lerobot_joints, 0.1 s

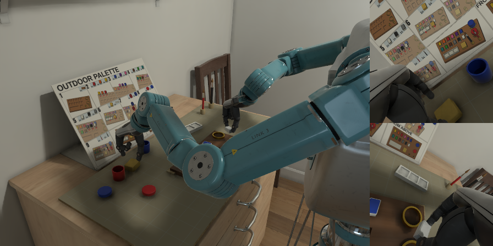R joints 72 28 -89 118 32 -106 116, 446 -114 75, 0 4 -100, 85 -52 -2, 13, tips 15 26 124, 16 65 125, 6 44 67. L joints 53 22 -41 76 20 -73 40, 640 208 60, 0 0 -100, -99 -13 0, 27, tips 15 -18 124, 15 -76 125, 6 -43 74. Torso joints 303. Base. Camera 88 742 554, 49 -75 -45, -84 -55 0
{"right_j1.pos": 71.9, "right_j2.pos": 28.2, "right_j3.pos": -89.1, "right_j4.pos": 117.6, "right_j5.pos": 32.4, "right_j6.pos": -106.3, "right_j7.pos": 116.4, "right_grip.pos": 14, "right_thumb_x.pos": 15.3, "right_thumb_y.pos": 26.2, "right_thumb_z.pos": 124.2, "right_index_x.pos": 15.5, "right_index_y.pos": 65.3, "right_index_z.pos": 125.4, "right_middle_x.pos": 6.3, "right_middle_y.pos": 43.8, "right_middle_z.pos": 66.9, "left_j1.pos": 53.2, "left_j2.pos": 21.8, "left_j3.pos": -41.1, "left_j4.pos": 76.4, "left_j5.pos": 19.8, "left_j6.pos": -72.9, "left_j7.pos": 39.7, "left_grip.pos": 28, "left_thumb_x.pos": 14.6, "left_thumb_y.pos": -17.8, "left_thumb_z.pos": 124.4, "left_index_x.pos": 14.7, "left_index_y.pos": -76.5, "left_index_z.pos": 125.3, "left_middle_x.pos": 6.4, "left_middle_y.pos": -43.4, "left_middle_z.pos": 73.9, "t1.pos": 303.3, "forward.pos": 0.0, "left.pos": 0.0, "turn_left.pos": 0.0}

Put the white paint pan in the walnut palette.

{"right_j1.pos": 72.5, "right_j2.pos": 27.0, "right_j3.pos": -89.8, "right_j4.pos": 117.7, "right_j5.pos": 31.5, "right_j6.pos": -100.6, "right_j7.pos": 110.4, "right_grip.pos": 0, "right_thumb_x.pos": 17.2, "right_thumb_y.pos": 45.2, "right_thumb_z.pos": 119.1, "right_index_x.pos": 18.2, "right_index_y.pos": 46.4, "right_index_z.pos": 119.4, "right_middle_x.pos": 6.3, "right_middle_y.pos": 43.8, "right_middle_z.pos": 64.9, "left_j1.pos": 53.2, "left_j2.pos": 21.8, "left_j3.pos": -41.1, "left_j4.pos": 76.3, "left_j5.pos": 19.7, "left_j6.pos": -72.8, "left_j7.pos": 39.7, "left_grip.pos": 28, "left_thumb_x.pos": 14.7, "left_thumb_y.pos": -17.7, "left_thumb_z.pos": 124.4, "left_index_x.pos": 14.7, "left_index_y.pos": -76.4, "left_index_z.pos": 125.3, "left_middle_x.pos": 6.4, "left_middle_y.pos": -43.7, "left_middle_z.pos": 73.7, "t1.pos": 303.3, "forward.pos": 0.0, "left.pos": 0.0, "turn_left.pos": 0.0}
